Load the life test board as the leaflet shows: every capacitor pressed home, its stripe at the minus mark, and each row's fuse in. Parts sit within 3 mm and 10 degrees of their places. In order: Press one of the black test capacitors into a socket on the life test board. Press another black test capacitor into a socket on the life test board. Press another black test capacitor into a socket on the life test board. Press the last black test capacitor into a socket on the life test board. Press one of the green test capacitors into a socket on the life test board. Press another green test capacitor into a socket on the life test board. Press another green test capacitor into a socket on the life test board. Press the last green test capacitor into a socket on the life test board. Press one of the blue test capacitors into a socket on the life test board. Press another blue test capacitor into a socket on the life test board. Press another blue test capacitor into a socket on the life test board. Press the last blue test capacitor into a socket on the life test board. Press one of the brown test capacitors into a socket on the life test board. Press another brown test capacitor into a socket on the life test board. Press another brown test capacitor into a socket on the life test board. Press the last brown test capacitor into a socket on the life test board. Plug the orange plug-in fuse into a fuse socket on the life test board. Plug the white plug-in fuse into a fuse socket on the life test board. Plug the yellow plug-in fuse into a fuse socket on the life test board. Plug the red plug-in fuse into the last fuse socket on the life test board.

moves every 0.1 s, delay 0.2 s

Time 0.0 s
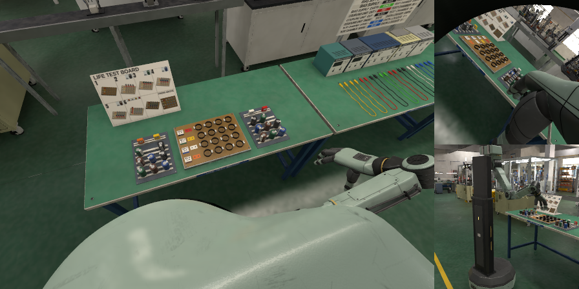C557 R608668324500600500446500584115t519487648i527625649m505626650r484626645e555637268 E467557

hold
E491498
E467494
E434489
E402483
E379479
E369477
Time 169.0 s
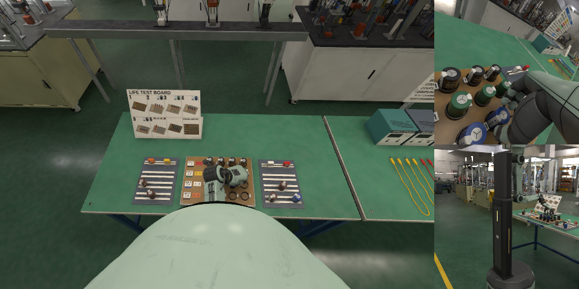C555 R520719350499600500587501549045t520524648i531588650m508588650r486548580e499664244 E500555

R537489490499486500500
R541497490500485500500
R542499491501485499500
R542499490501485499500
R541499490500485499500
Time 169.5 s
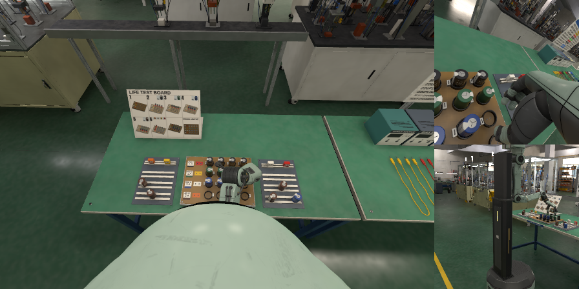C555 R538714346499600499573502568045t520524648i531588650m508588650r486548580e497664238 E500555

R541499490500484499500
R541500490500484500500
R542501489500485500500
R542501489500484499500
R543500489500483499500
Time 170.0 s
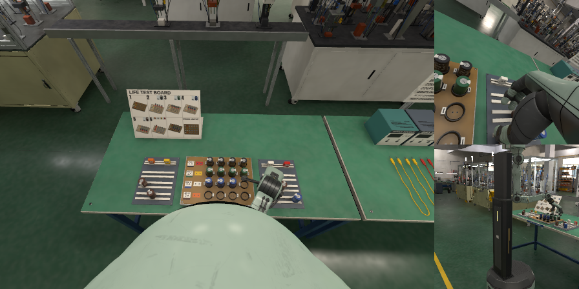C555 R563714340499600499547501588045t520524648i531588650m508588650r486548580e500664244 E500555

R544499489500483499500
R542499489500484499500
R538501491500486500500
R533503493499488500500
R528506493499490499500
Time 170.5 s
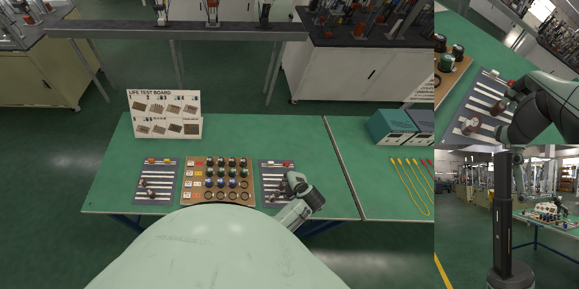C555 R584714334500600500520500598045t520524648i531588650m508588650r486548580e515662254 E500555

R520510495500493499500
R514512497500495500500
R510510498500496500500
R507506498
R503503499
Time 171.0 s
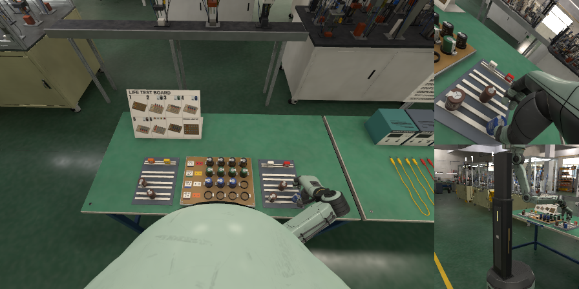C555 R596719332499600499504501600045t520524648i531588650m508588650r486548580e527659258 E500555

hold
hold
R500503499
R501507499
R500510499500499500500
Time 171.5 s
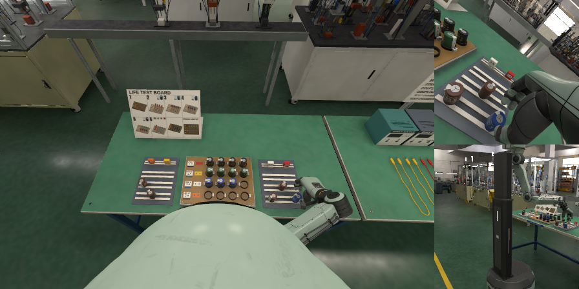C555 R598720331500600499504501600045t520524648i531588650m508588650r486548580e527658258 E500555

R500510499
R500511500
R500511500
R500509500
R500506500
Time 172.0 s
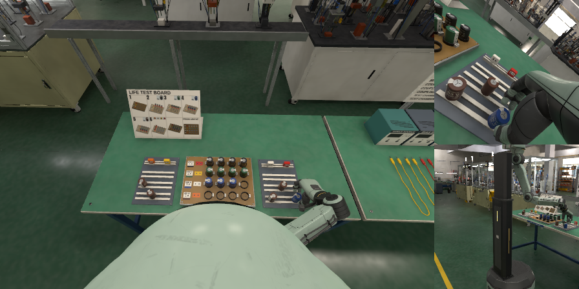C555 R598726331500600499503501600045t520524648i531588650m508588650r486548580e528658259 E500555

R500505500
R500504500
R500501500
hold
Rt500501500i500498500m500498500
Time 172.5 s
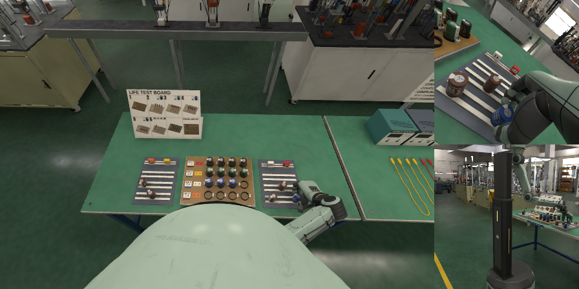C555 R598729331500600499503501600045t520524648i531588650m508588650r486548580e529658259 E500555

Rt500504500i500495500m500495500
Rm500495500
Rt500504500i500495500m500495500
Rt500503500i500495500m500495500
Rt500503500i500495500m500495500
Rt500503500i500495500m500495500
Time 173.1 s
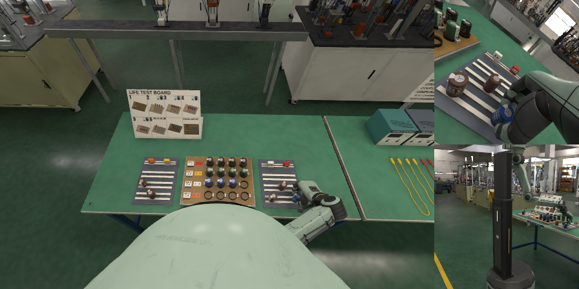C555 R598729331500600499503501600033t520529648i531581650m508581650r486548580e528658259 E500555

Rt499500500i500495500m500495500
Rt500504499i499497499m500498499
Rt501517496i498493498m500493497r500501497
Rt503528492i498489496m499489495r500500496
Rt503530491i498487496m499487495
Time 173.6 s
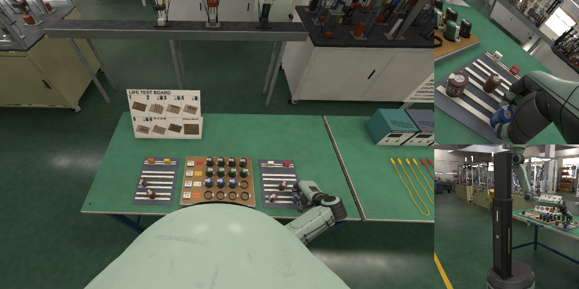C555 R598729331500600499503501600029t519529648i531577650m508577650r486548580e528658259 E500555

Rt503530491i498485495m499486494r500500497
Rm500485494r500500497
Rr500500497
Rr500501497
Rr500501497
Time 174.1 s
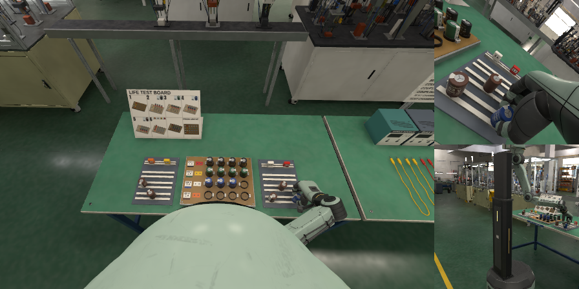C555 R598729331500600499503501600026t520532648i531577650m508577650r486548574e528658259 E500555

hold
R500496499r500501497
R500491499
R500484499
R499478500r500502499
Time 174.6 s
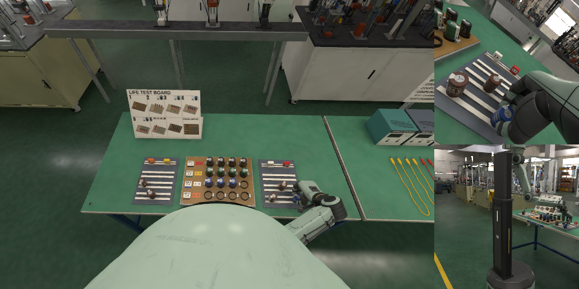C555 R598727331500600500503500600026t520532648i531577650m508577650r486550569e528658258 E500555

R498471500
R495468501499498500500
R484471506499494500500
R471478510500490501500
R463489511500487501500
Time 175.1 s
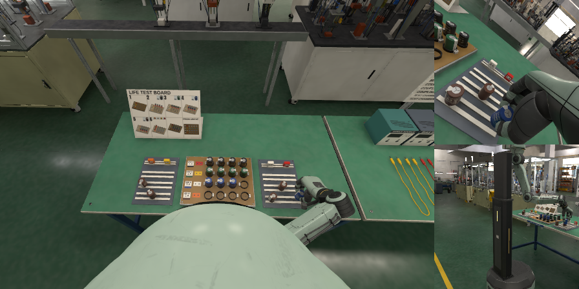C555 R594712332501600499499501600026t520532648i531577650m508577650r486552568e526659258 E500555

R460498512500485500500
R459501512500484501500
R459501513500485501500
R459500514500485501500
R457499514500485501500
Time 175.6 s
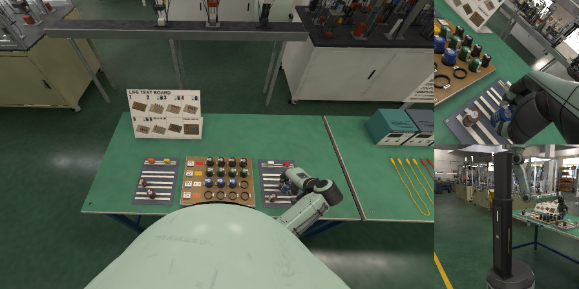C555 R575709337501600499474501597026t520532648i531577650m508577650r486552568e519661258 E500555

R456498514500485501500
R456499513500485501500
R458499513501485501500
R459500511501485501500
R463505510500487501500
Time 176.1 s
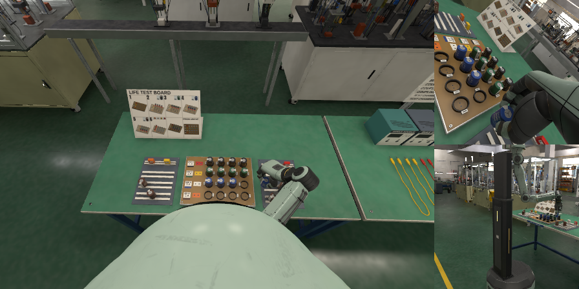C555 R551709345501600499448502585026t520532648i531577650m508577650r486552568e513661259 E500555

R469510508500489501500
R479517505500492501500
R489521503500496501500
R497520501
R501516501501500500500
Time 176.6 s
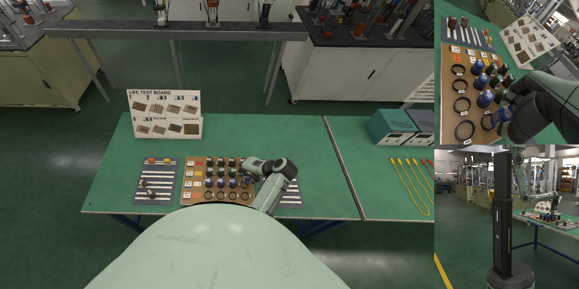C555 R534714349501600499431502572026t520532648i531577650m508577650r486552568e511662260 E500555

R501512501
R501508501
hold
hold
hold
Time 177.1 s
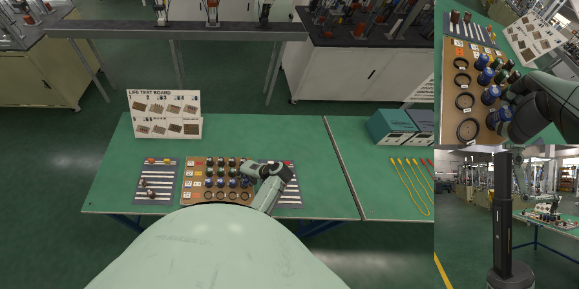C555 R534722349501600499431501572026t520532648i531577650m508577650r486552568e511661260 E500555

hold
R498501500500501500500
R497502502500502500500
R497503502500503500500
R499505501
R500506500
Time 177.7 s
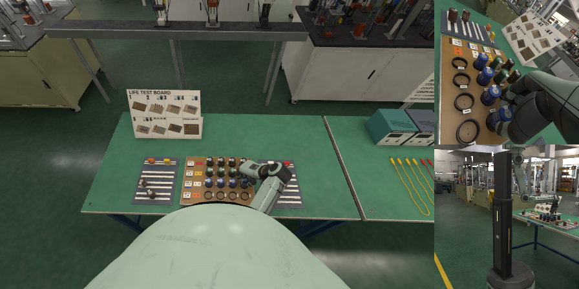C555 R533723350500600499433501574026t520532648i531577650m508577650r486552568e510662260 E500555

R501505500
R500506500
R499506501
R499506500
R499508500
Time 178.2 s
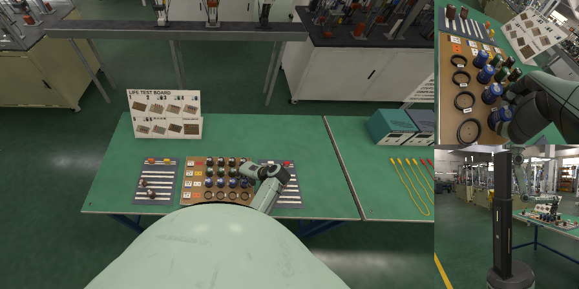C555 R533725350501600499433501575025t520532648i531577650m508576650r486552568e511662260 E500555

R499510500
R499511500
R499511500
R499500501
hold
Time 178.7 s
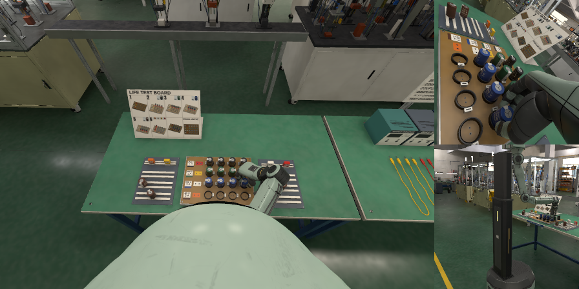C555 R534727351501600500433501575025t520532648i531576649m508576649r486552568e511662261 E500555

R500501501
hold
hold
hold
R499501501t501515496i499493498m500493497
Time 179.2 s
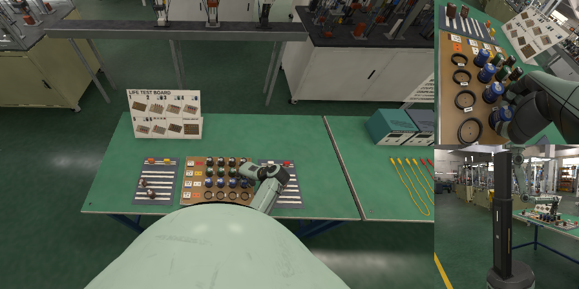C555 R533726350501600499433501575025t520532649i531577650m508576650r486552568e511662260 E500555

R499501500t499500500i500499500m500499500
R499501500t500499500i500501500m500501500
hold
Rt500501500i500501500m500501500
Rt500500499i500502500m500501500
